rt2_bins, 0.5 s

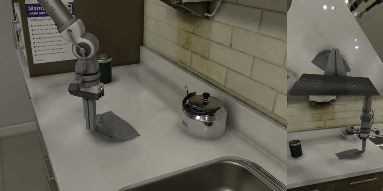R 459 81 71, 0 0 -100, -69 73 0, 2. Camera 261 -681 529, 40 82 -42, 90 -43 2

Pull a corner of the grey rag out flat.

0 105 112 87 128 128 123 243
